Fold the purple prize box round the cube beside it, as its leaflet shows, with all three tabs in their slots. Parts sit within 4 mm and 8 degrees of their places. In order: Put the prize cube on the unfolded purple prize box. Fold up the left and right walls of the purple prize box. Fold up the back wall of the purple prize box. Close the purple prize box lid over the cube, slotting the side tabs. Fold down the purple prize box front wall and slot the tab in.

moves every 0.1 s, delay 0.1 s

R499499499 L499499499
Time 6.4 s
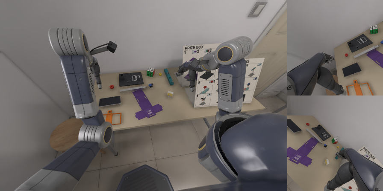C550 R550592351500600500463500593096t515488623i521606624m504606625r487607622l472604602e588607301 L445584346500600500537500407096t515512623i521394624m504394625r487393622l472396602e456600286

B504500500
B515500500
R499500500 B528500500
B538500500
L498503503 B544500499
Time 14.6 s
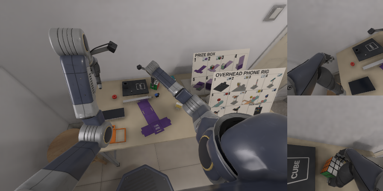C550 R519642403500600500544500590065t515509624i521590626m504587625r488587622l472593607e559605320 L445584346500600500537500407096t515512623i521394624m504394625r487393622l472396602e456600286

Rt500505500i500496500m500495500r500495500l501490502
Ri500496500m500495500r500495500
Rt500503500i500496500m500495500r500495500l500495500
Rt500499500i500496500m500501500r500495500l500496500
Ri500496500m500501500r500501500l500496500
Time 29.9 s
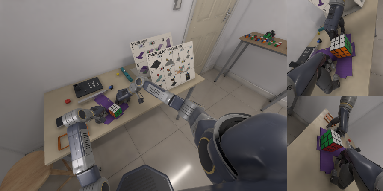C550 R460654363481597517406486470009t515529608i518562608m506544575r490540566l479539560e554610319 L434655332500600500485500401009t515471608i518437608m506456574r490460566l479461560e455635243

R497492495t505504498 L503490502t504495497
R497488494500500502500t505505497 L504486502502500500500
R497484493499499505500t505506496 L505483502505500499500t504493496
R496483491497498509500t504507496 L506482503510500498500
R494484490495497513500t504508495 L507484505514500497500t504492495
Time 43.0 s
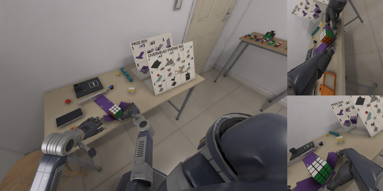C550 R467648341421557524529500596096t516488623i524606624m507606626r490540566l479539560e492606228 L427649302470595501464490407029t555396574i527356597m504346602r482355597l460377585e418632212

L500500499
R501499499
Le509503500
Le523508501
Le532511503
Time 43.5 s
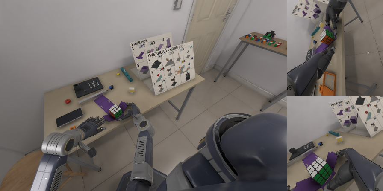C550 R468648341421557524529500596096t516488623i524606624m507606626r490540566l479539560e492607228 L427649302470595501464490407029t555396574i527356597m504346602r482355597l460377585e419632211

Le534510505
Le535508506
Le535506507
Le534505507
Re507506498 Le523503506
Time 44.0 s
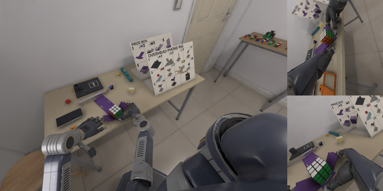C550 R468648341421557524529500596096t516488623i524606624m507606626r490540566l479539560e492607228 L427649302470595501464490407029t555396574i527356597m504346602r482355597l460377585e437637214

Re517515495
Re524520495
Re525521496 Le502500501
Re525520498
Re525519499
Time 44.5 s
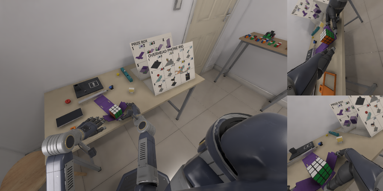C550 R468648341421557524529500596096t516488623i524606624m507606626r490540566l479539560e501614226 L427649302470595501464490407029t555396574i527356597m504346602r482355597l460377585e443638216

Re525517501
Re525516502
Re525515503
Re525515505
Re525514506
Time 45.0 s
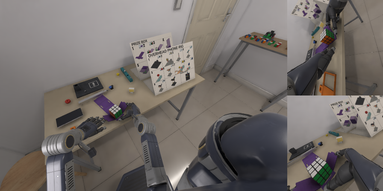C550 R468648341421557524529500596096t516488623i524606624m507606626r490540566l479539560e515623227 L427649302470595501464490407029t555396574i527356597m504346602r482355597l460377585e443638216

Re525513507
Re525512508
Re524511509
Re524510510
Re523509511
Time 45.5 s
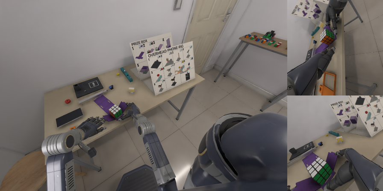C550 R467648341421557524529500596096t516488623i524606624m507606626r490540566l479539560e528630231 L427649302470595501464490407029t555396574i527356597m504346602r482355597l460377585e444638216

Re522508512
Re521507512
Re519506512
Re518505512
Re516504512
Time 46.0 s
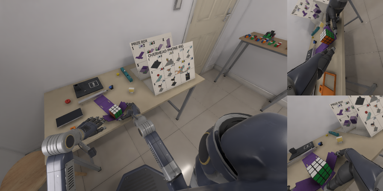C550 R467648341421557524529500596096t516488623i524606624m507606626r490540566l479539560e540634237 L427649302470595501464490407029t555396574i527356597m504346602r482355597l460377585e444638216

Re514503511
Re512502510
Re511502509
Re510502509
R498498497500500501500 L503500499e517500505
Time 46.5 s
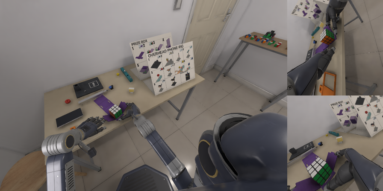C550 R467648341421557524529500596096t516488623i524606624m507606626r490540566l479539560e547636243 L427649302470595501464490407029t555396574i527356597m504346602r482355597l460377585e443638216

R495496493501500503500e506499500 L506495504e542499519
R493494490502501505500 L509490509e547496527
R491493488503503508500 L509486511
R489495488503505511500 L510487510m500499499
R487498488504508511500 L509489509
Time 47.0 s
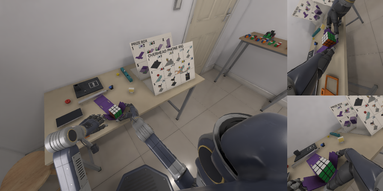C550 R464646338418550527531500595096t516488623i524607624m507606626r490540566l479539560e550635241 L430646305470595501464490407029t555396574i527357597m504347602r482355597l460377585e460637225

R486501490504511510500e485496483 L508492508m500499498
R486502493504514508500i499499501e481497488 L505495505m500500499
R487500497503516506500e485501503 L502498502m500499498
R490499500503517504500i499498501e490506518
R492500501502516503500e485505515
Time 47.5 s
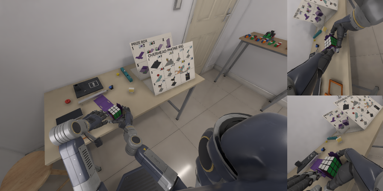C550 R457645335419535548551500586096t516488623i523606624m507606626r490540566l479539560e543634236 L433642309470595501464490407029t555396574i527357597m504348603r482355597l460377585e467634233

R494500501502512502500e481500504 Lm501499499
R496499500501506501500e488499499 L501499499
Ri501500500e497500500
Lm501499499
hold
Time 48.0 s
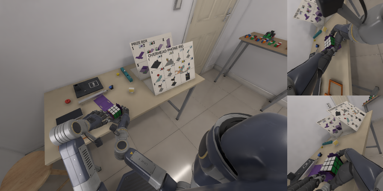C550 R455645336429531563566500575096t516488623i523606624m507606626r490540566l479539560e537635240 L433642309470595501464490407029t555396574i527357597m504347602r482355597l460377585e467634232

hold
hold
R499499498
hold
hold
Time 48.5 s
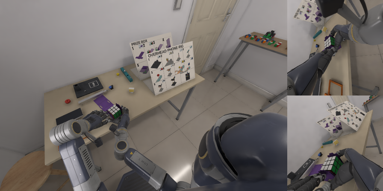C550 R455645336428531562566500576096t516488623i524606624m507606626r490540566l479539560e537635240 L433642309470595501464490407029t555396574i527357597m504347602r482355597l460377585e467634232

hold
R501497501t499505501i500497501m500495500
R502495502t499509501m500491500
R503496502t500512501m500489500
R504498502t500513500m500489500
R504499503t500512500m500488500
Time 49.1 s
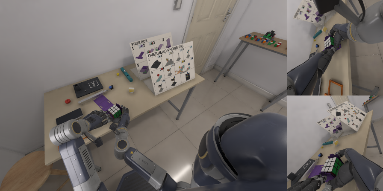C550 R455644336428531562566500575089t515497624i524604625m506598626r490540566l479539560e537635240 L433642309470595501464490407029t555396574i527357597m504347602r482355597l460377585e467634232

Rt500505500m500489500
R502500501t500503500i500496501m500501500l500500499
Rt501510501i500493502m500501500r500501498l500500497
Rt501518499i500490502m500497499r500500497l501500497 Lm499500501
Rt501516499m500494499r500500497
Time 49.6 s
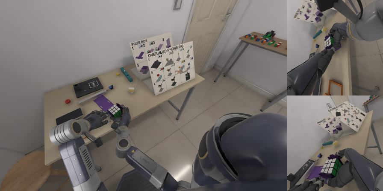C550 R456644338428531562565500576073t515507625i524600626m507590626r490540565l478539559e538635240 L433642309470595501464490407029t555396574i527357597m505346601r482355597l460377585e467634232

Rt501514498i499491500m500489499r500500497l501501497
Rt500512498i500492499m499486498r500500497 Lm500500499
Rt500513498m499485498r500500497l500500498 Lm500499498
Rt500515498m499485498r500500497l500500498 Lm500500499
R501499498t501517498l500500498 L500499499m500501501
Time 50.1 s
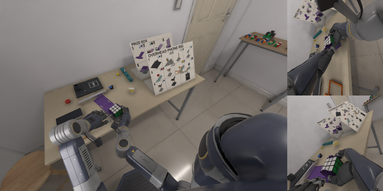C550 R456644338428531562565500576058t515515624i523588626m506587625r490540560l479540554e538635240 L433642309470595501464490407029t555396574i527357597m504346601r482355597l460377585e467634232

R504499495t501517497r500501498l500501498 L495496496m500501501
R508499492 L489494493
R508499493 L487494494
R506499495500500501500m500486498r499501499l500501499 L486496497500500499500
R504499498497500503500 L484499503497505495500
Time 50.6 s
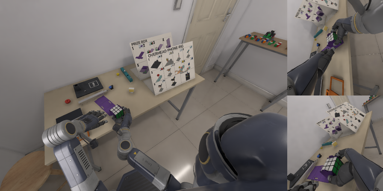C550 R459644335428531562565500576058t515515624i523588626m506587625r490541558l479541552e541635239 L429640307470595501464490407029t555396574i527357597m504347602r482355597l460377585e467634235

R503498500494500505500 L480502509495511491500
R503497502493500506500t500515498m500487498r500501499 L475503515494514489500
R503496503493500506500 L472503520494514489500
R504495503493500506500i500498500r500501499 L470504523495513489500
R504495503492500507500 L469505526495513490500e465473546
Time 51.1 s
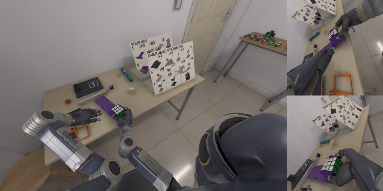C550 R460643336425531559565513575058t515515624i524588626m506587625r490542556l478542551e540634236 L418642313486599497446490417029t555396574i527357597m504347602r482355597l460377585e463625260

R506495505490500509500 L468507530499512493500e464474537
R508495507488500511500 L468510535503511496500e464477527
R508494508487500512500 L473514537504510497500
R507495507487500511500 L480515536504509497500
R504497503491500508500 L495517530503506498500
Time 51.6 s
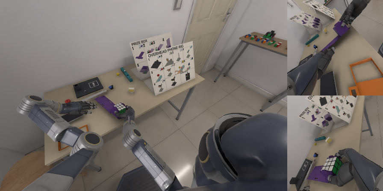C550 R463640339420529553560539570058t515515624i523588626m506587625r490543556l478542551e538634236 L402647331498600497427496432029t555396574i527357597m504347602r482355597l460377585e443612279

R502498500495500504500 L510517524502503499500
L519515522
Rt500514498 L521512521
L514508513
L506503504
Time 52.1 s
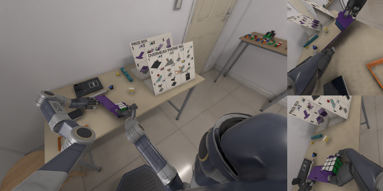C550 R464639340418528550557550565058t515515624i523588626m506587625r490543556l478542551e538635239 L405655345500600499423500436029t555396574i527357597m504347602r482355597l460377585e438608281

hold
hold
hold
hold
hold
R502499499
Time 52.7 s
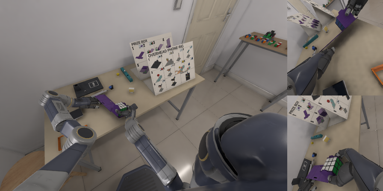C550 R464639340418528550557550565058t515515624i523588626m506587625r490543556l478542551e538635239 L407656346500600500423500436029t555396574i527357597m504347602r482355597l460377585e439608281

hold
hold
hold
R498501496506500495500
R495502493511500491500
R495501494508500494500 Le496504497
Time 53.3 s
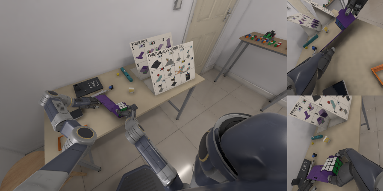C550 R464640340419528552559546567058t515515624i523588626m506587625r490543556l478542551e538634237 L407656346500600500423500436029t555396574i527357597m504347602r482355597l460377585e439608281

R498500497503500498500 L500499499m500500501e491509492
L500499499m501500500e487511489
Lm501500500e486510488
Lm500500499e486509488
R501499499 Le485509488
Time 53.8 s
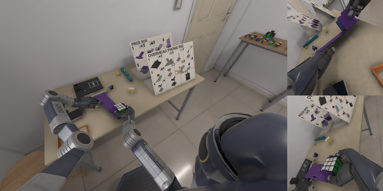C550 R463640338421529554561537570058t515515624i523588626m506587625r490543556l478542551e537633235 L407656346500600500423500436029t555396574i527357597m505347602r482355597l460377585e435612277

L500499499501500500500e485508489
Le485506489
Le484504489
Le483503490
L501500499e483502490
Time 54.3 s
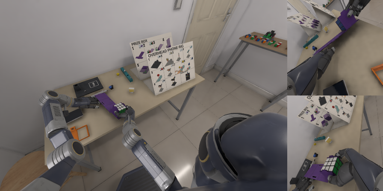C550 R463640338421529554561537570058t515515624i524588626m506587625r490543556l478542551e537633235 L406656346500600500423500436029t555396574i527357597m504347601r482355597l460377585e426616271

Le483501490
Le483500491
Le482499492
Le482497492
Le482496492
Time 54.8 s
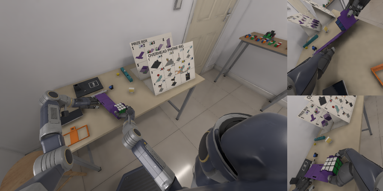C550 R463640338421529554561537570058t515515624i523588626m506587625r490543556l478542551e537633235 L407656346500600500423500436029t555396574i527357597m504347601r482355597l460377585e417617265

Le482495493
R499501497505500496500t499514498m500488498
R497503494510500491500
R495506492513499489500
R493508491514499489500 L502499500501500499500m500501502
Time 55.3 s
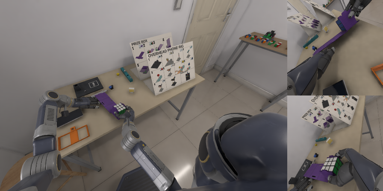C550 R463641338423530556563528572058t515515624i524588626m506587625r490543556l478542551e537633234 L407656346500600500423500436029t555396574i527357597m504347601r482355597l460377585e411616262

R494508493513500489500 L503497500502500497500
R497507495511500490500 L504494500503500496500m500500501
R499505496507500494500 L507486500505500495500m500499499
R500504498 L510478499506500494500i500499499
L512475496505500494500
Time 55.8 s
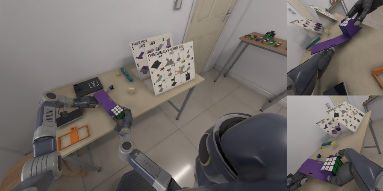C550 R460644335428531562566500576058t516515624i524588626m507587625r490543556l478542551e540634236 L409654347506600505423508437029t555396574i527357597m504347603r482355597l460377585e412617261

L514476492503500495500i500499498e500506492
L516478489502500497500i500501500
L517480486i500500499
L519483484500500499500
L520486482i500500501
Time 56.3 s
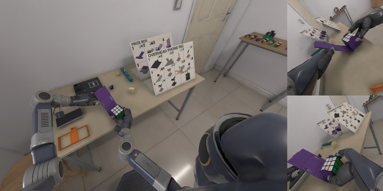C550 R460644335428530562565499576058t516515624i524588626m507587625r490543556l478542551e540634236 L416641343513599511424517437029t555396574i527357597m504346602r482355597l460377585e413621256

L521491481i500501501
L522495481i501500500
L523498481i501499499
L523500481i501500500
L523503481i501500500
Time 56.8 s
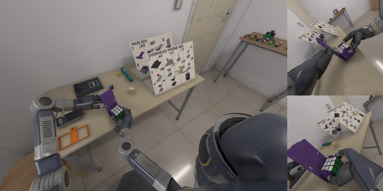C550 R460644335428531562565499576058t516515624i524588626m507587625r490543556l478542551e540634236 L427637333513598511424518437029t555396574i527356596m504346602r482355597l460377585e419627250

L522506482
R501500499 L519509484
R501499500 L517511486
R501499500 L511508491
L505504496i504501501
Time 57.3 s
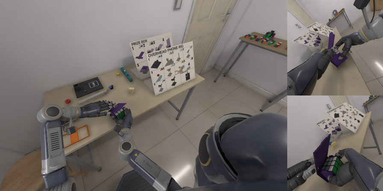C550 R460644335428531562565500576058t515515624i524588626m507587625r490543556l478542551e540634236 L438640324514598511425518437030t555396574i525356596m504346602r482355597l460377585e426633241

hold
hold
Li504501502
Rt499513498
Rt499506499i500499500m500495499 Li504502502
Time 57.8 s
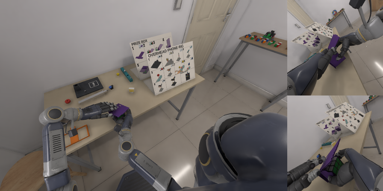C550 R460644335428531562565500576058t515515624i524588626m507587625r490543556l478542551e540634236 L439641323514598511425518437030t555396574i526356596m504346602r482355597l460377585e427633240

Rt500499500i500501500m500501500
Rt500499500i500502500m500502500 Li503501501
Rt500499500
hold
R500499499i500498500 Li501502502
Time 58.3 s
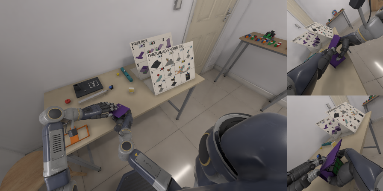C550 R460644335428531562565500576062t515512624i524590626m507589625r490543556l478542551e540634236 L439641323514598511425518437030t555396574i528356596m504346602r482355597l460377585e427633240

Ri500495500 L501501499
Ri500494500 L501504499
Rt500501500i500495500 L502507499i500502501
Ri500495500m500498500 L502508498
Ri500495500 L501506498
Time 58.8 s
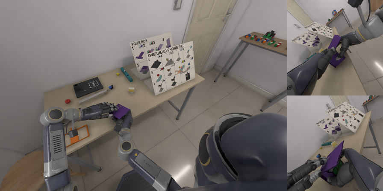C550 R460644335428531562565500576062t514511624i523587626m507589625r490543556l478542551e540634236 L439643323514598511424518437029t555396574i528356596m504346602r482355597l460377585e428634239

Rt501502500i500494500m500498500 L501504499
Li500503503
Li500503504
Rt501501500i500500499m500498500r500498505l500498504 Lm500501501
Rt501503500i500501499m500499500r500498510l501497509 L500497500i500504505
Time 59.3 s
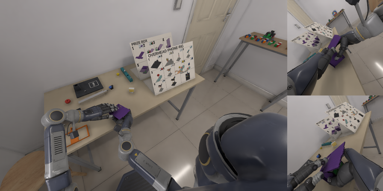C550 R460644335428531562566500576061t514511624i523586626m507587625r490542556l478541551e540634236 L439644323515598512425519437031t555396574i527355593m504346601r482355597l460377585e429634238

Rt501510500i500497500m499496500r500499507l501498506 L499491501
R501500500t501517498i500492500m499492499r500501500l501501500 L499490502i500504505
Rt501518498i500491500m500491499r500500497l501501497 Li500504505
Rt501516498m500491499r500500497 Li500504505
Rt501514498i499493500m500492499r500500497l500500498 Li500503504
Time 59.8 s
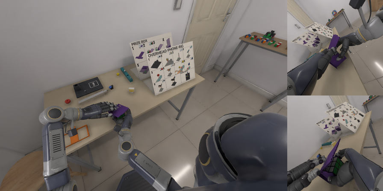C550 R460644335428531562565500576058t514513624i524586625m506586625r490541562l479540556e540634236 L439641323514598511424518437029t555396574i527358598m504347602r482355597l460377585e427633240

Rt501512499i499495500m500494499l500500498 Li500502503
Rt501510499r500501497l500500498
Rt501509499m500495500r500501497l500501498
Ri500496500m500496500 Li501500500
Rr500501498l500501499 Li500499499
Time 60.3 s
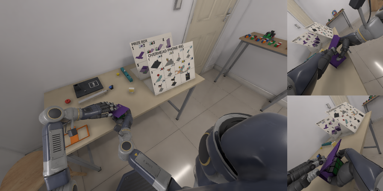C550 R460644335428531562565500576059t515512624i523586625m507586625r490542557l479540552e540634236 L439641324514598511424518437029t555396574i527358599m504347602r482355597l460377585e427633240

Rl500501499
R501499499t500509499
Li500502502
hold
Rt500507500i500497500 Li500501501
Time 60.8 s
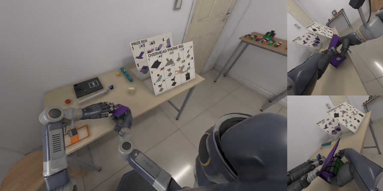C550 R460644335428531562565500576059t515513624i524586625m507586625r490542556l478542551e540634236 L439641323514598511424518437029t555396574i527357597m504347602r482355597l460377585e427633240

Rt500503500i500498500m500498500
Rt500499500i500501500m500501500 Li500501500
Rt500499500i500502500m500502500 Li500501500
Rt500497500i500503500m500503500 Li500502501
Li500503502
hold
